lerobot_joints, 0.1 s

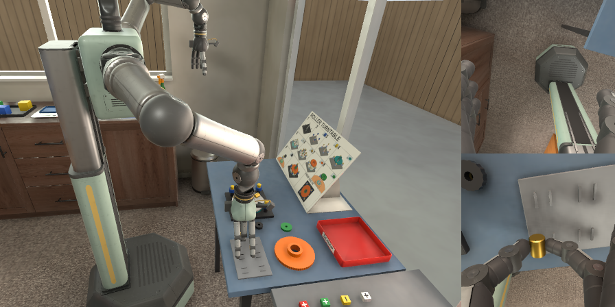R joints 88 82 -120 108 -60 -10 -143, 363 -480 42, 0 -1 -100, -24 -97 1, 13, tips 0 -17 145, 23 87 142, 0 14 146, -23 87 141. L joints 152 47 -129 123 -79 38 -115, 420 268 416, 0 0 -100, 0 -100 0, 126, tips 0 76 145, 23 -74 147, 0 -74 147, -23 -74 147. Torso joints 802. Base. Camera 91 -1064 696, 31 82 -48, 94 -34 4
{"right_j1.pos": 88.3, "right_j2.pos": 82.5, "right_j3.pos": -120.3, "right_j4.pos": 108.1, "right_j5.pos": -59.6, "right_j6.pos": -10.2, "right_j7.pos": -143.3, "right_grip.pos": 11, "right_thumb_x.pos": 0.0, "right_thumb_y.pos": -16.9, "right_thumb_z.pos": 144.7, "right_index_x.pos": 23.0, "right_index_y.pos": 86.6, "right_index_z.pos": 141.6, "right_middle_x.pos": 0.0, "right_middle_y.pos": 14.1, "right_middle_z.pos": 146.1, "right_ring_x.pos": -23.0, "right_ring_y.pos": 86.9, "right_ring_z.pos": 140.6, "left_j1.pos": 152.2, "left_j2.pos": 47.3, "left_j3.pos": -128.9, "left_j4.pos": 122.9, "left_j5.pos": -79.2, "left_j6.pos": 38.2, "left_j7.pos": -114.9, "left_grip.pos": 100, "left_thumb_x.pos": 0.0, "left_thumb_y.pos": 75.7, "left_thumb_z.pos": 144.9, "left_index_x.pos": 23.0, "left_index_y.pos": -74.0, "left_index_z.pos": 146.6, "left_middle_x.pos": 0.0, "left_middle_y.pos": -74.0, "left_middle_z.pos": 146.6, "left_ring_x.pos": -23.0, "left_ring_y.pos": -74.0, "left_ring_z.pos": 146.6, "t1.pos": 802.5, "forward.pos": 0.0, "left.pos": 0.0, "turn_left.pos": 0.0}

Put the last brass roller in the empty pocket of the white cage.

{"right_j1.pos": 90.2, "right_j2.pos": 76.3, "right_j3.pos": -118.9, "right_j4.pos": 108.0, "right_j5.pos": -62.8, "right_j6.pos": -8.9, "right_j7.pos": -130.2, "right_grip.pos": 0, "right_thumb_x.pos": 0.0, "right_thumb_y.pos": -10.3, "right_thumb_z.pos": 142.9, "right_index_x.pos": 23.0, "right_index_y.pos": 89.5, "right_index_z.pos": 139.5, "right_middle_x.pos": 0.0, "right_middle_y.pos": 5.1, "right_middle_z.pos": 143.0, "right_ring_x.pos": -23.0, "right_ring_y.pos": 79.9, "right_ring_z.pos": 144.6, "left_j1.pos": 152.1, "left_j2.pos": 47.2, "left_j3.pos": -129.0, "left_j4.pos": 122.8, "left_j5.pos": -79.2, "left_j6.pos": 38.3, "left_j7.pos": -115.0, "left_grip.pos": 100, "left_thumb_x.pos": 0.0, "left_thumb_y.pos": 75.7, "left_thumb_z.pos": 144.9, "left_index_x.pos": 23.0, "left_index_y.pos": -74.0, "left_index_z.pos": 146.6, "left_middle_x.pos": 0.0, "left_middle_y.pos": -74.0, "left_middle_z.pos": 146.6, "left_ring_x.pos": -23.0, "left_ring_y.pos": -74.0, "left_ring_z.pos": 146.6, "t1.pos": 802.2, "forward.pos": -0.2, "left.pos": 0.1, "turn_left.pos": 0.0}
